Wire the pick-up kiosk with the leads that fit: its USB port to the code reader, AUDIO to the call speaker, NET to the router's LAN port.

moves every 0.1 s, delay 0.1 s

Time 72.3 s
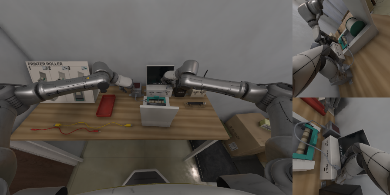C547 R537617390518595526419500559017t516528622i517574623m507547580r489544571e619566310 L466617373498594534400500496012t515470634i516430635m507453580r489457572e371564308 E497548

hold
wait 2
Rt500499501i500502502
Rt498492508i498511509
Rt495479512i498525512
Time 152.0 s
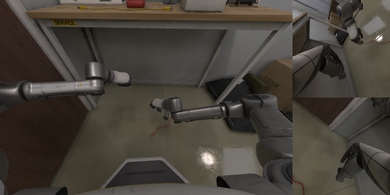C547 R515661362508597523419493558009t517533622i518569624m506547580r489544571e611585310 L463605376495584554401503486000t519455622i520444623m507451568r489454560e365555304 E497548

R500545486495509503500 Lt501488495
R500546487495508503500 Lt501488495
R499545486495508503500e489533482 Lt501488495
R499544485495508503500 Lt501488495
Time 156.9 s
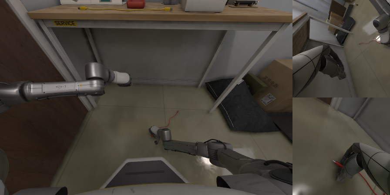C547 R511731344497600499440499580008t517533622i518568623m506547580r489544571e584631281 L463606376495584554401504486000t519455622i520444623m507451568r489454560e365556305 E497548

Lt501488495
Lt501488495
Rt500501500i500499501 Lt501488495
Rt500504500i500496501 Lt501488495
Lt501488495
R500502498t501504500 Lt501488495
Rt501504500i501495500 Lt501488495
Rt501504500 Lt501488495
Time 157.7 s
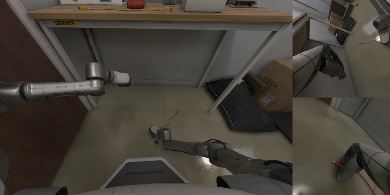C547 R511731344497600499440499580003t517537622i518567624m506547580r489544571e584631281 L463606376495584554401504486000t519455622i520444623m507451568r489454560e365556305 E497548

Rt501504500i501495500 Lt501488495
Rt501504500i500495500 Lt501488495
Rt499500500i499500500 Lt501488495
R501500498t500502499i500497499m500500499r500500499 Lt501488495
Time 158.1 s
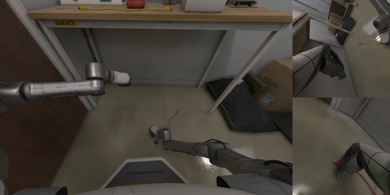C547 R511731344497600499440499580000t518541622i519564624m506547580r489544571e584631281 L463606376495584554401504486000t519455622i520444623m507451568r489454560e365556305 E497548

R501496498t500504498i501495498m500500496r500500497 Lt501488495
R500492499t500504498 Lt501488495
R500489501t500505498m500500496r500500497 Lt501488495
R500489501t500505499m500500497r500500497 Lt501488495
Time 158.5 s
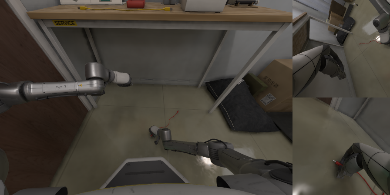C547 R511729343498600499440500580000t518541622i519563623m506547577r489544568e586629282 L463606376495584554401504486000t519455622i520444623m507451568r489454560e365556305 E497548

R500490500t500504499m500500497r500500497 Lt501488495
R500493499t500504499m500500497r500501497 Lt501488495
Lt501488495
Rm500501497r500501498 Lt501488495
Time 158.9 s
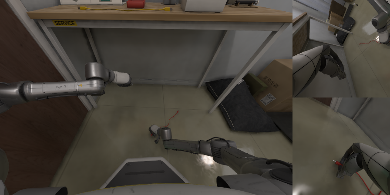C547 R511726343498600498440500580000t518541622i519563623m507547572r489544564e588628283 L463606376495584554401504486000t519455622i520444623m507451568r489454560e365556305 E497548

R500499500 Lt501488495
Rr500501498 Lt501488495
R500496501 Lt501488495
R501493501e504494508 Lt501488495
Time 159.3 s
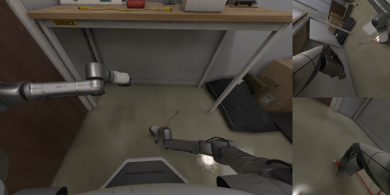C547 R511726343498600498440500580000t518541622i519563623m507548570r489546562e589628283 L463606376495584554401503486000t519455622i520444623m507451568r489454560e365556305 E497548

R501490502 Lt501488495
R502488502 Lt501488495
R503486502 Lt501488495
R504484502 Lt501488495
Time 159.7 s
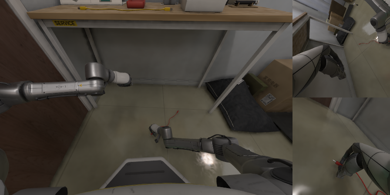C547 R512721344498600499440500580000t518541622i519563623m507548570r489546562e592625286 L463606376495584554401503486000t519455622i520444623m507451568r489454560e365556305 E497548

R504482503 Lt501488495
R504481504 Lt501488495
R503481503 Lt501488495
R503481503 Lt501488495
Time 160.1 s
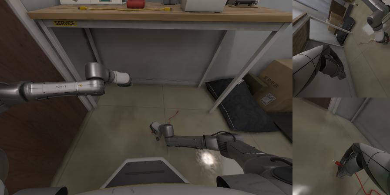C547 R514714345498600499440500580000t518541622i519563623m507548570r489546562e597620289 L463606376495584554401503486000t519455622i520444623m507451568r489454560e365556305 E497548

R503481504 Lt501488495
R504482504 Lt501488495
R504481504 Lt501488495
R504480503 Lt501488495
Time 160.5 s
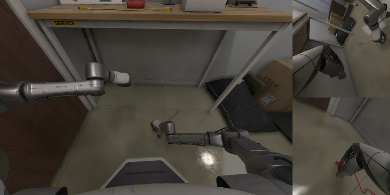C547 R515706347498600499440500580000t518541622i519563623m507548570r489546562e601615292 L463606376495584554401503486000t519455622i520444623m507451568r489454560e365556305 E497548

R503482502 Lt501488495
R502485502 Lt501488495
R501490502 Lt501488495
R501495501 Lt501488495
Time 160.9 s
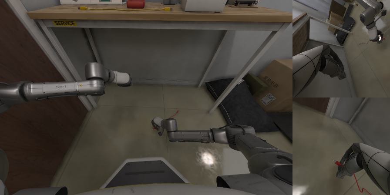C547 R516700348498600499440500580000t518541622i519563623m507548570r489546562e604612293 L463606376495584554401503486000t519455622i520444623m507451568r489454560e365556305 E497548

Lt501488495
Lt501488495
Lt501488495
Lt501488495i501511494
Lt499495501i499501503m500501501
Lt496515512i497478513m500502503r500501502
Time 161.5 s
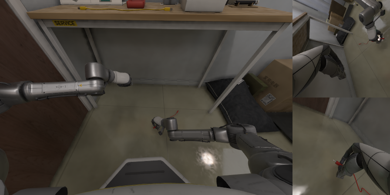C547 R516699348498600498440500580000t518541622i519563623m507548570r489546562e604611294 L463606376495584554401503486000t519455623i519443625m507451568r489454560e365556305 E497548

Lt493533514i495459512m500501504r500501506
Lt491550508i496455506m499501506r500501506
Lt493539500i500467498m499500507r500501506
Li502483497m500500507r500501505
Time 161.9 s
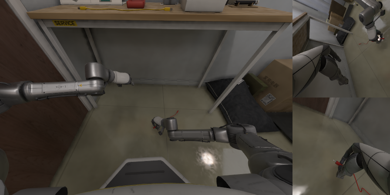C547 R516699348498600498440500580000t518541622i519563623m507548570r489546562e604611294 L463606376495584554401503486061t510500636i515394636m507453575r489455567e365556305 E497548

Rt500505498 Lt499510497m500500505r500501505
Rt500505498 Lr500501503
R501497500t500505498 L500500500t500499500i500503501
R503491502t500504499e504491507 L500503500498498498500t501494500i500508501
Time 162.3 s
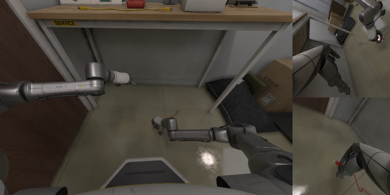C547 R516699348498600498440500580000t518541622i519563623m507548570r489546562e604611294 L463606376495584554401503486073t509509633i516388634m507453580r489456571e365556305 E497548

R505484506 L499506500495496495500t502490501i500511501
R508476510 L499510500493494493500t502489500i500510500
R509471512t500505498 L498513500492493492500t502490500i500509500
R508469513t500505498i501496498 L499514501492493492500t502490500i500510500
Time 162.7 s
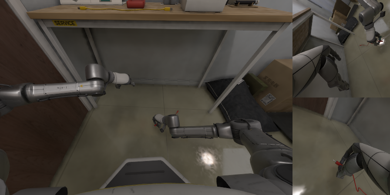C547 R519690352498600499440500580000t518541622i519563623m507548570r489546562e609604298 L463611376499589545403510477052t511496634i516402636m507453580r489457571e365560304 E497548

R507469512t500505498 L498513502492493492500t502490500i500510500
R507469512t500504498 L498514501492493492500t502489501i500511500
R506469513t499504499 L498514501491493491500t502489500i500511500
R504470511t499504499e505474515 L499515500491493491500t502491500i500511500
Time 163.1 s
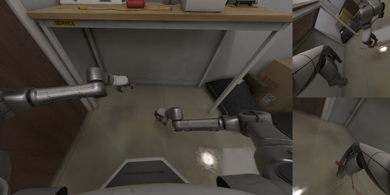C547 R522677357498600499440500580000t518541622i519563623m507548570r489546562e613594303 L463617376506594533408518465032t513483634i516416636m507453580r489457571e365564302 E497548

R503470510t499505499 L499515500492492492500t501493500
R503469509t499505498 L499516500492492492500t501493500i500505500
R503469508t499505498 L498516500492493492500t500502500i500504499
R502469506t499504498 L498516501492493491500t500502500i500501500
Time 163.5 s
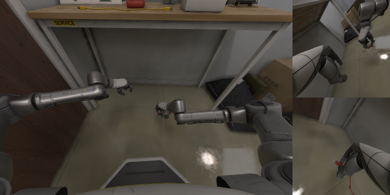C547 R524664361498600499440500580000t518541622i519563623m507548570r489546562e616583307 L463624376515596522415524453021t514475634i517424635m507453580r489457571e365570301 E497548

R501470505t499504499 L499515501492493491500t500499500i499502500
R501470503t499504499 L499516500491493492500t501495500
R500470502t499505499i500496499 L498517499492493492500t500498500i500501500
R500470501t500505498 L498517500492492492500t500493498i501509498m500500499r500500499
